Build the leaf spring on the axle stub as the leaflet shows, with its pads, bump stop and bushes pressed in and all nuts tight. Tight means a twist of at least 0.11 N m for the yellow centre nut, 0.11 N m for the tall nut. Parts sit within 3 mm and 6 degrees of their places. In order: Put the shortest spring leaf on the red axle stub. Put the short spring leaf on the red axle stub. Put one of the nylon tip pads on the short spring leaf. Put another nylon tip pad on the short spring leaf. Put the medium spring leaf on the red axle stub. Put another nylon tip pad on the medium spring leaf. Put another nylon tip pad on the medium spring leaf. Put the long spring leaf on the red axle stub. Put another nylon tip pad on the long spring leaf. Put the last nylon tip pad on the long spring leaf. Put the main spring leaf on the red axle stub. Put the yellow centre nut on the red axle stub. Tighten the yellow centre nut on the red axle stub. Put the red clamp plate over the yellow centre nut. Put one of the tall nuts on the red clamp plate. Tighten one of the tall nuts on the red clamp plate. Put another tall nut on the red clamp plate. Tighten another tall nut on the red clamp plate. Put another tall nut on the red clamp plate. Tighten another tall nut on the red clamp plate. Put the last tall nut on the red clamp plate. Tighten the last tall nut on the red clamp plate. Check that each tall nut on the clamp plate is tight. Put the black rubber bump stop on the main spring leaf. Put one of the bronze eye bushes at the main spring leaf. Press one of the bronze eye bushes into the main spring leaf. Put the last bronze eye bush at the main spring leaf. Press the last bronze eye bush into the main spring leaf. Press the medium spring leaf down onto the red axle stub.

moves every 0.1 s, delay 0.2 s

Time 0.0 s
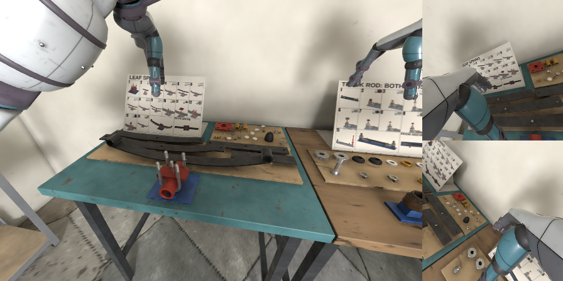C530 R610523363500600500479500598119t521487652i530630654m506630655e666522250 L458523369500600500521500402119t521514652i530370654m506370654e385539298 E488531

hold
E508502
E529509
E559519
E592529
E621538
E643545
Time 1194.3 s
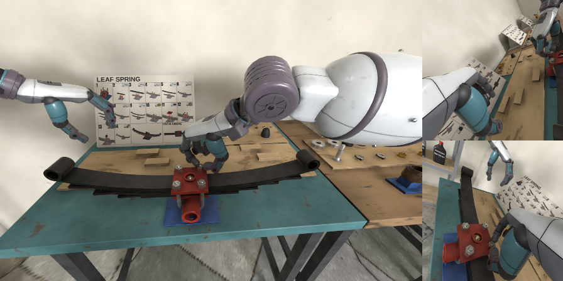C531 R490569333495600504419493558002t522541633i528573635m509556579e628527300 L412552356519597518431526432057t521481653i530403655m506404655e329521231 E496531

Rt500498500
Ri499500500
Rt500496500i499502500
Rt501494500i499506499m500499504
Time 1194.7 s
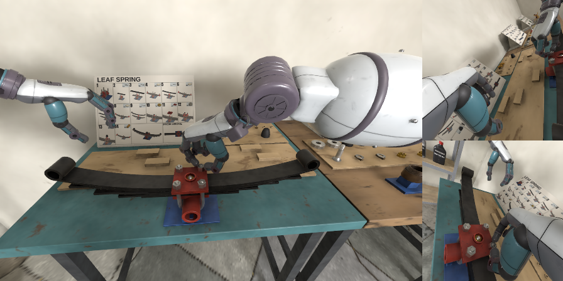C531 R490569332495600504419493558005t521540633i527575636m509556579e628528300 L412552356519597518431526432057t521481653i530403655m506404655e329521232 E496531

Rt502496500i499507499m500499508
Rm500498509
Rt502500500i500501500m500500508
Rm500500506
hold
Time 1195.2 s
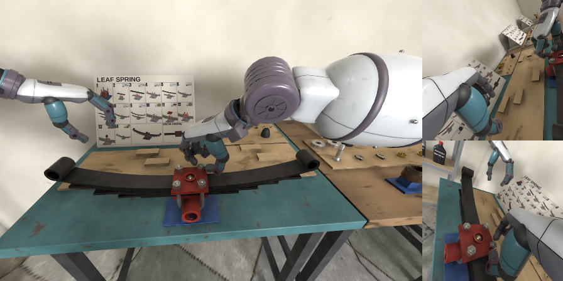C531 R490569332494600504419493558012t522535633i526582635m509554586e628528300 L412552356519597518431526432057t521481653i530403655m506404655e329521232 E496531

Ri500499500m500500502
hold
hold
hold
Rm500500501
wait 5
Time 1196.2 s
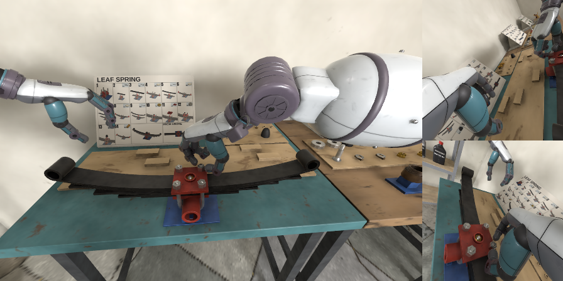C531 R490569332494600504419493558011t524536633i526581635m509554593e628528300 L412552356519597518431526432057t521481653i530403655m506404655e329521232 E496531

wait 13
R500496500
R500491499
R500487498
R497487496500499500500e499491500
R491492490500495500500 Le500501500
R484498484500491500500e490497508
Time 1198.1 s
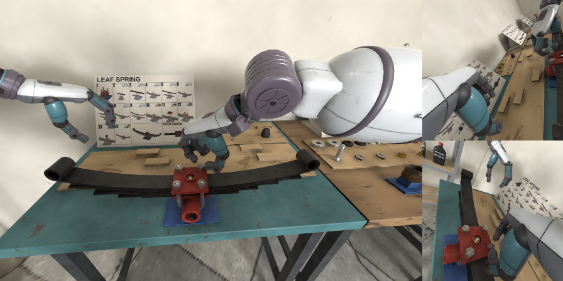C531 R490565332494600504419493558011t524536633i526581635m509554593e628526300 L412552356519597518431526432057t521481653i530403655m506404655e329521232 E496531

R482503480499490500500
R482499480500490500500
R483502478500490500500
R483501481500491500500
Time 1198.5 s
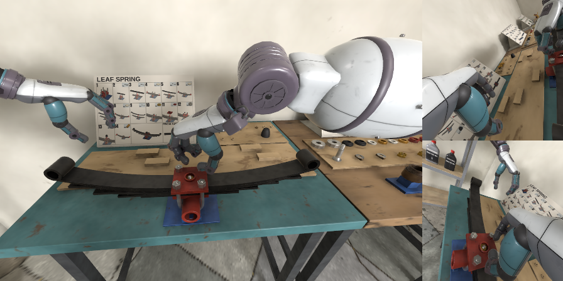C531 R484563326494600503413493549011t524536633i526581635m509554593e625524302 L412552356519596519431526432057t521481653i530403655m506404655e329521231 E496531

R487503486499494500500
R492506492499496501500e495500503
R497506496
R499504498
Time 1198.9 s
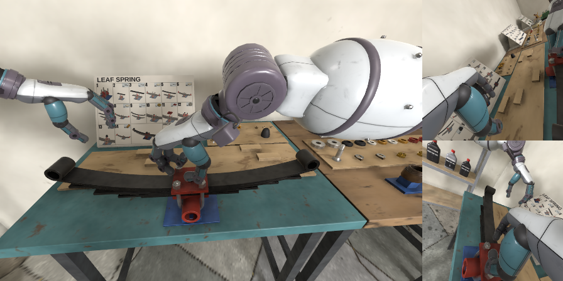C531 R478564318494600503408494538011t524536633i526581635m509554593e619525307 L412552356519597518431526432057t521481653i530403655m506404655e329521232 E496531

R500503499
hold
hold
hold
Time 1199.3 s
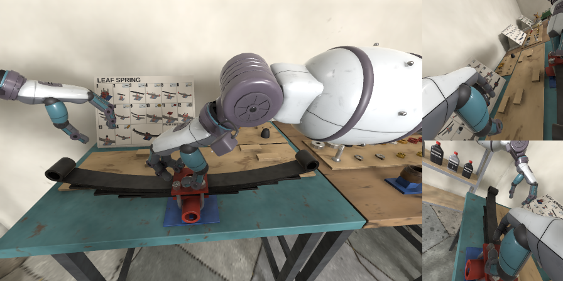C531 R476567317493600502407493537011t524536633i526581635m509554593e619526307 L412553356519597518431526432057t521481653i530403655m506404655e329521232 E496531

R500502501
R500504502
R499505502
R499504501
R499504500
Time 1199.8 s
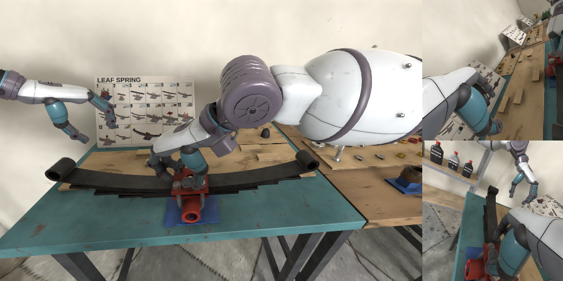C531 R476568317493600502407493537011t524536633i526581635m509554593e619526307 L412553356519597518431526432057t521481653i530403655m506404655e329521232 E496531

R499503500
hold
R500502500t500500501
hold
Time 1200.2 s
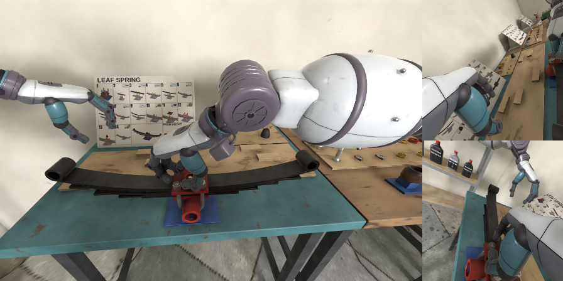C531 R476569318493600502407493537011t524536633i526581635m509554593e619527307 L412553356519597518431526432057t521481653i530403655m506404655e329521232 E496531

R500501500500500500500t500500501
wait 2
Rt500503500i500497501
Rt500504500i501496501
Ri501495500
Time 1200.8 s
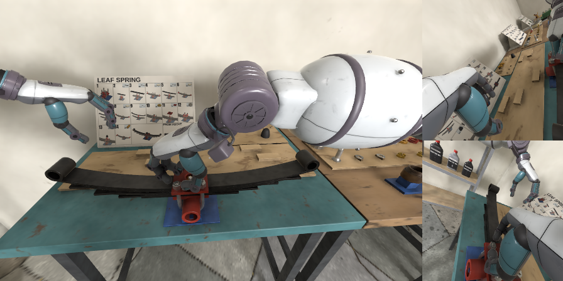C531 R476569318494600502407493537011t524536634i526581635m509554593e618527308 L412553356519597518431526432057t521481653i530403655m506404655e329521232 E496531

Rt500498500i501495500
Ri500495500
Ri500495500
Rt500501499i500499499
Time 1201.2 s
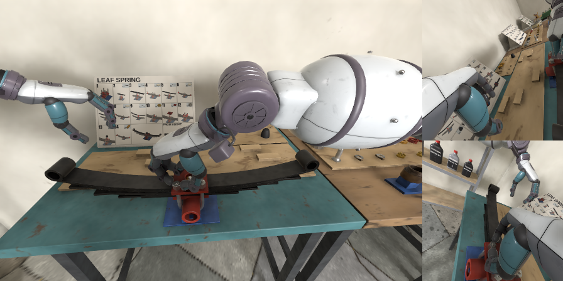C531 R476569318493600502407493537006t525537634i527575636m509554593e619527308 L412553356519597518431526432057t521481653i530403655m506404655e329521232 E496531

Rt500508497i501494497m500500498
Rt501514494i502489493m500499496
Ri502489494
Rt501513495i502488494m500500496
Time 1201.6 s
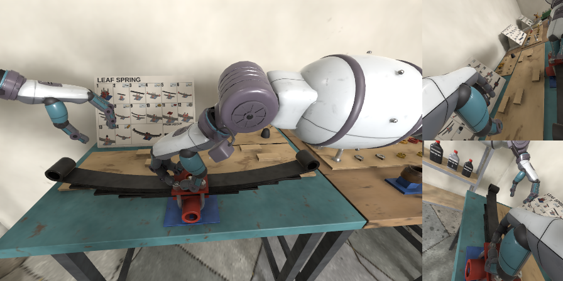C531 R476569318493600502407493537004t525538633i527572635m509554592e619527308 L412553356519597518431526432057t521481653i530403655m506404655e329521232 E496531

Rt501514495i502487494m500500496
Rt501516493i503485492m500500496
Rt502517492i504484491m500500496
R500500500500502500500t502518492i504483491m500500496
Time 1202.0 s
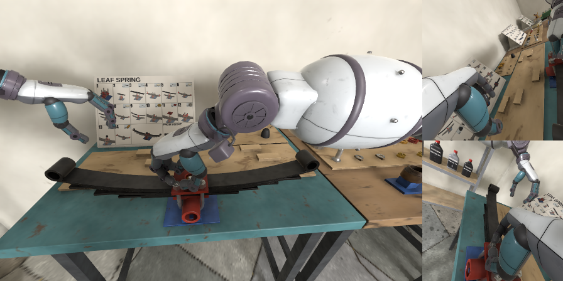C531 R476569318493600502407493537002t525540633i527572635m509554587e619527307 L412553356519597518431526432057t521481653i530403655m506404655e329521232 E496531

R500500500500507500500m500500496
R500500499500510500500m500500496
R500500499500511500500
R500500499500511500500m500501498
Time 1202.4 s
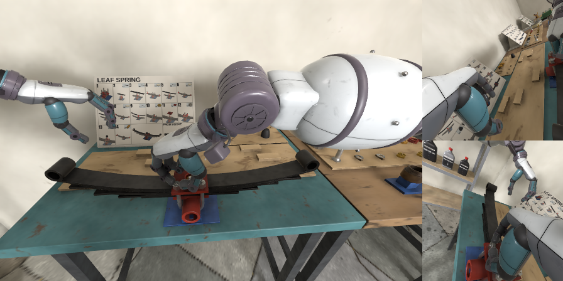C531 R476569318494600502410493543002t524540633i527571635m509554582e618527308 L412553356519597518431526432057t521481653i530403655m506404655e329521232 E496531

R501500499501512500500
R501500499501512500500m500502499
R501500499500512500500e494493503
R501500499500511499500
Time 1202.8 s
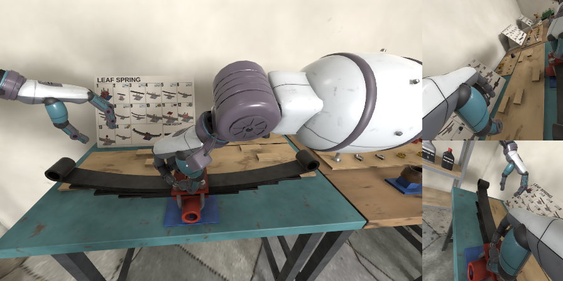C531 R476569317494600504419493558002t522540633i527571635m509554579e617525308 L412553356519597518431526432057t521481653i530403655m506404655e329521232 E496531

R501500499500511499500
R500500499500512500500
R501501499500512500500
R501501500500510499500t508518491
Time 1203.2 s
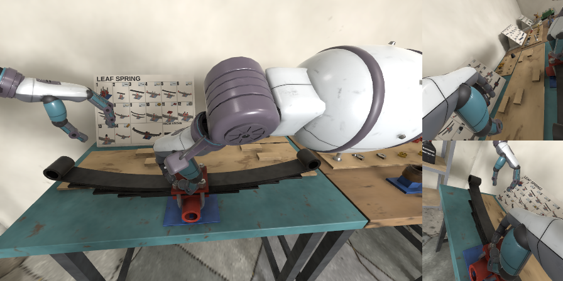C531 R476568317495600505429493570002t520540633i527572636m509556579e614522310 L412552355519597518431526432057t521481653i530403655m506404655e329521231 E496531

hold
hold
hold
hold
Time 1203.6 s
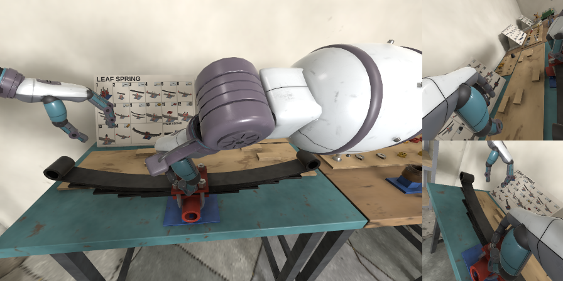C531 R477568317496600505436493577003t520540633i527572636m509556579e611520311 L412552356519597518431526432057t521481653i530403655m506404655e329521232 E496531

hold
R500501499
hold
hold
hold
hold
Rt509518491
hold
hold
hold
hold
hold
Rt510518491
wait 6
Rt508513494i502488493
Rt502504498i500496498
Rt500499500i500501500
hold
Rt500499500i500501500
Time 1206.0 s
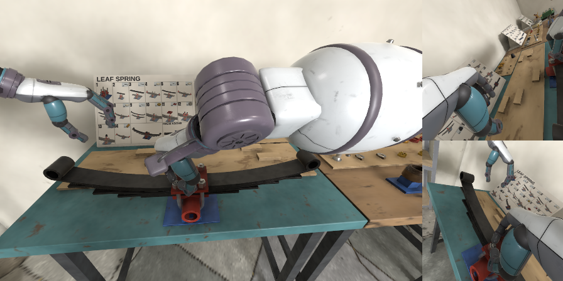C531 R476568317496600505436493577003t520540633i527572636m509556579e611520311 L412552356519597518431526432057t521481653i530403655m506404655e329521231 E496531

Rt501499500i500501500
Rt501496500i500503500
Rt502492500i499509499m500499505
Rt503494500i499509499m500498509
Rt503499500i499505499m500498509
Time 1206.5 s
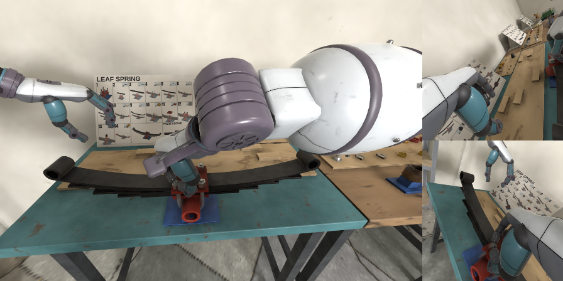C531 R476568317496600505437493577006t521538633i527574636m509556579e611520312 L412552356519597518431526432057t521481653i530403655m506404655e329521232 E496531

Rt502503500i499500500m500500508
Rm500501505
Rm499501504
hold
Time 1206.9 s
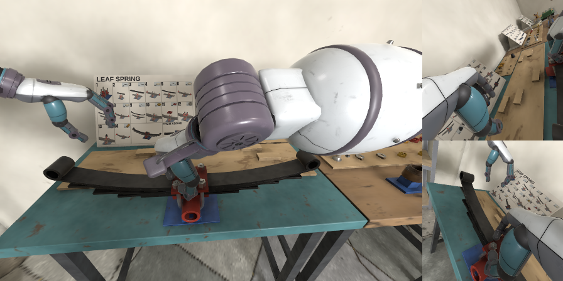C531 R477568317496600505437493577013t524534633i526582635m509554589e611520312 L412552356519597518431526432057t521481653i530403655m506404655e329521232 E496531

hold
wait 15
R500496501
R500491501e501491498
R500487501
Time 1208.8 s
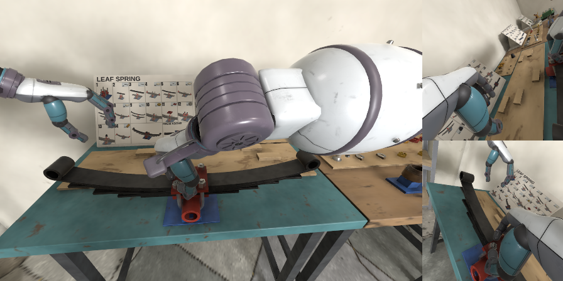C531 R477568317496600505437493577011t524536633i526581635m508554592e611520312 L412552356519597518431526432057t521481653i530403655m506404655e329521232 E496531

R500486501500498500500
R499491503500494500500
R499496506500491501500
R499500508500490501500
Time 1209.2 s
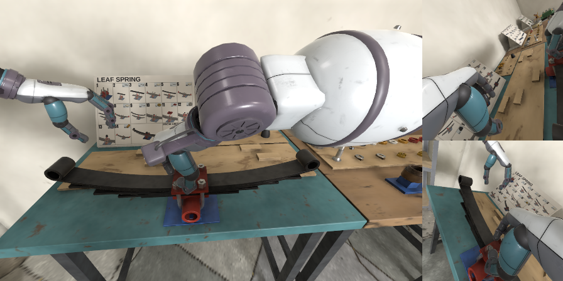C531 R477564317496600505436493577011t524536633i526581635m508554592e611517311 L412552356519596518431526432057t521481653i530403655m506404655e329521232 E496531

R499501508500490500500
R499500507500489500500
R499500506500489500500
R500501507500490500500
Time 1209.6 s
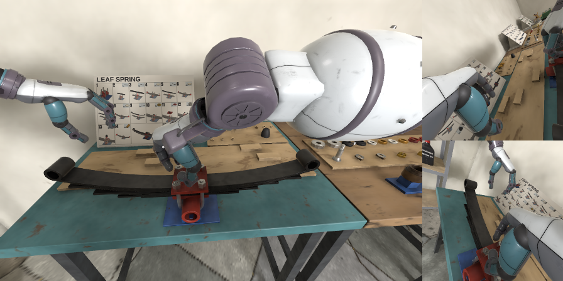C531 R476563320495600505426493567011t524536633i526581635m508554592e614520310 L412552356519597518431526432057t521481653i530403655m506404655e329521232 E496531

R500501508500490500500e505503497
R499500508499489501500 Le500501500
R499500507499489501500e504504498
R501503507499490500500
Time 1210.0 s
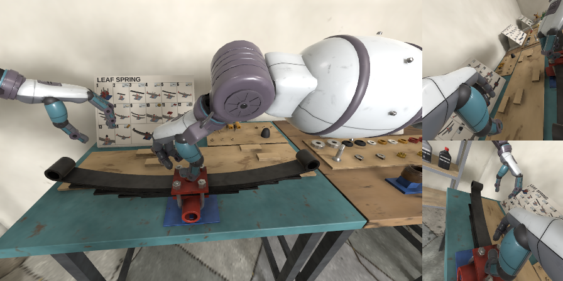C531 R476564323495600504416493555011t524536633i526581635m508554592e616523309 L412553356519597518431526432057t521481653i530403655m506404655e329521232 E496531

R500497508501490500500
R500501506500490500500
R500500507500489500500
R500500508499489500500
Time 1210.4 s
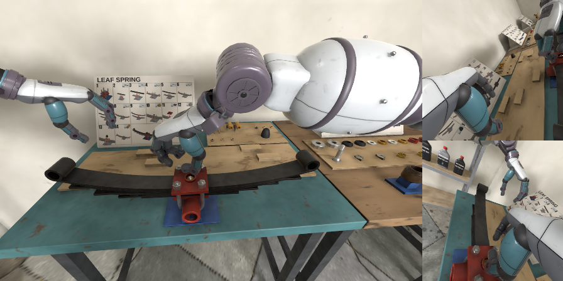C531 R476564326494600503409493541011t524536633i526581635m508554592e617525308 L412553356519597518431526432057t521481653i530403655m506404655e329521232 E496531

R499500508499490500500
R498500507500490500500
R499501506500491500500
R499503505500493500500
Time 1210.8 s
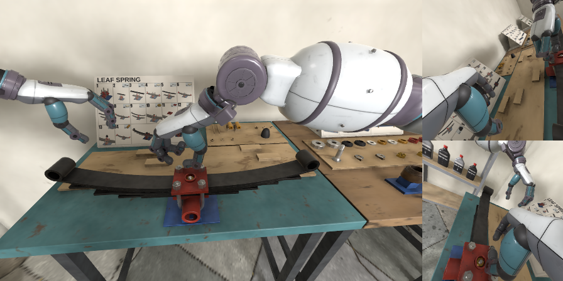C531 R475564329494600501404493526011t524536633i526581635m508554592e616528309 L412553356519597518431526432057t521481653i530403655m506404655e329521232 E496531

R500505503500496500500
R500505501500498500500
R500504499
R500503499
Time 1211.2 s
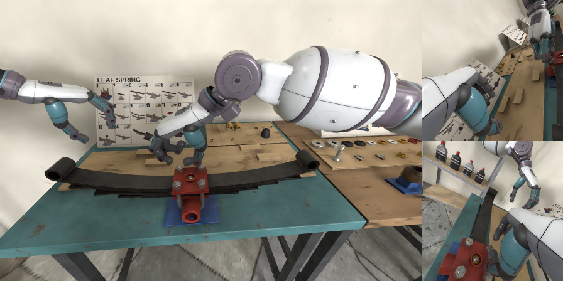C531 R475565331493600501401493516011t524536633i526581635m508554592e615531310 L412553356519597518431526432057t521481653i530403655m506404655e329521232 E496531

hold
hold
hold
R499501501
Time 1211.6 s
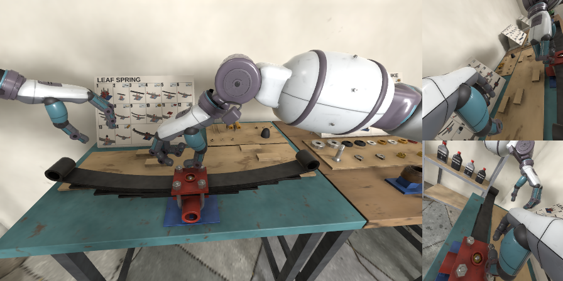C531 R475566331493600501401493515011t524536633i526581635m508554592e615532310 L412553356519597518431526432057t521481653i530403655m506404655e329521232 E496531

R499503501
R500505501
R500505501
R500505501
R500506502
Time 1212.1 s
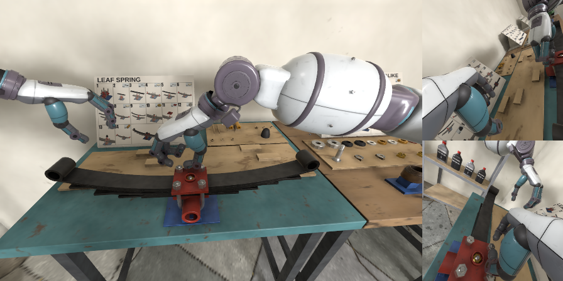C531 R475567331494600501401494515011t524536633i526581635m508554592e615532311 L412553356519597518431526432057t521481653i530403655m506404655e329521232 E496531

R501505502
Rt499499501
R502504501t499498501
hold
Rt498497501
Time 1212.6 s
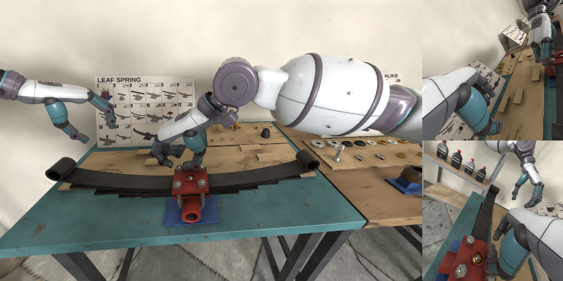C531 R475568332494600501401494516010t525537633i526581635m508554592e614532311 L412553356519596518431526432057t521481653i530403655m506404655e329521232 E496531

hold
Rt498499501i500498500
Rt499503500i501495500
Rt499504500
Ri500495500
Rt499502500i500495500
Rt499502500i501495500
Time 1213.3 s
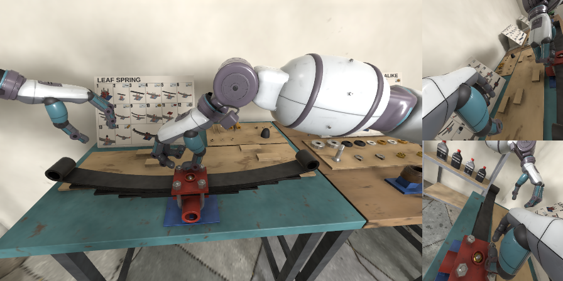C531 R475568332494600501401494516004t525540633i527576635m508554592e615532311 L412553356519596518431526432057t521481653i530403655m506404655e329521232 E496531

Rt499503500i501495500
Rt499501499i500497499
Rt499502498i500497498m500500498
hold
Rm501500497
hold
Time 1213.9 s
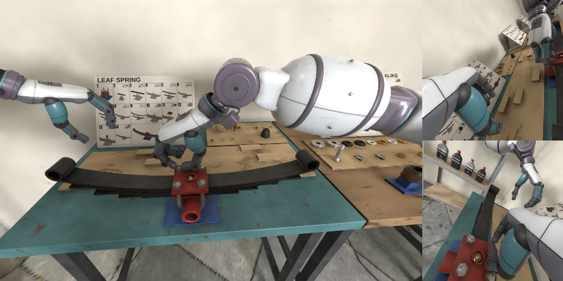C531 R475568332494600501401494515002t525541633i527573635m508555591e615533311 L412553356519596518431526432057t521481653i530403655m506404655e329521232 E496531

hold
R501503501500504501500
R501503501500509501500e504494497
R501504500500511501500
R501504500500512500500
R501504500500512500500
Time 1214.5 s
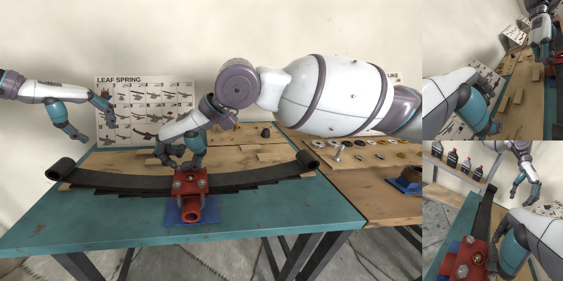C531 R475568332493600501403493521002t525541632i527573635m509554589e616531310 L412552356519596518431526432057t521481653i530403655m506404655e329521232 E496531

R501503500500512500500
R501503500500511500500t502503499m500500498
R501503499500511500500
R501503499500512500500t502504500i501496499
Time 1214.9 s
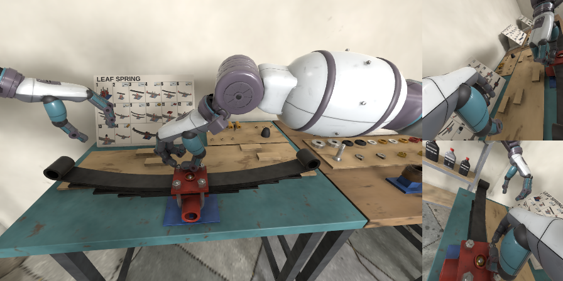C531 R475568331493600502408493538002t523541632i527573635m509554589e616528309 L412552356519596518431526432057t521481653i530403655m506404655e329521232 E496531

R501502499500512500500e498493500
R501502499500512500500
R501503499500511500500t502505498i501494498m500500499
R501503500500507500500
